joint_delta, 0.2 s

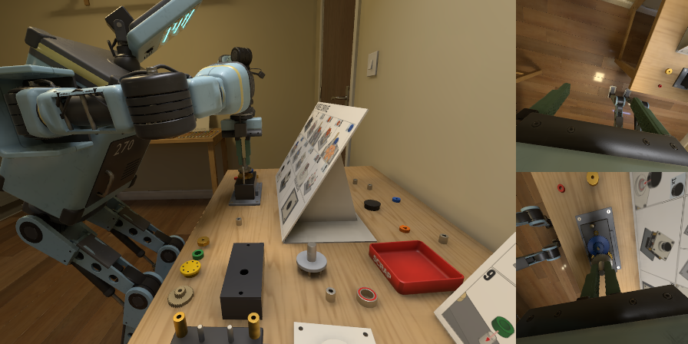R joints 124 25 -84 103 -88 96 -12, 485 -73 114, 0 0 -100, 100 1 0, 11. L joints 136 66 -74 109 105 -114 47, 448 363 248, 0 0 -100, 0 -100 0, 110. Torso joints 308. Base. Camera 570 -757 297, -6 95 -30, 100 5 -5

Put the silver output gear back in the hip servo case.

R495501497501495496500497 B500500500
